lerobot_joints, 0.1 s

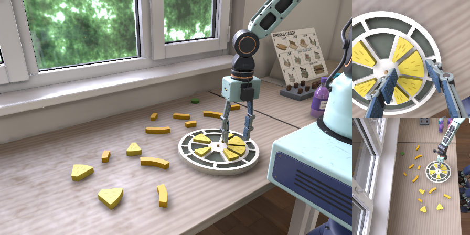R joints -123 -49 -129 130 -72 39 70, 381 -76 59, 0 0 -100, -35 -94 0, 62. Torso joints 353. Base. Camera -126 521 466, 74 -53 -42, -58 -81 0
{"j1.pos": -122.9, "j2.pos": -49.5, "j3.pos": -128.6, "j4.pos": 130.0, "j5.pos": -72.0, "j6.pos": 38.7, "j7.pos": 70.1, "grip.pos": 45, "t1.pos": 353.0, "forward.pos": 0.0, "left.pos": 0.0, "turn_left.pos": 0.0}

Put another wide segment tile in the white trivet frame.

{"j1.pos": -119.3, "j2.pos": -46.4, "j3.pos": -123.5, "j4.pos": 130.3, "j5.pos": -66.0, "j6.pos": 41.4, "j7.pos": 65.5, "grip.pos": 45, "t1.pos": 353.0, "forward.pos": 0.0, "left.pos": 0.1, "turn_left.pos": 0.0}
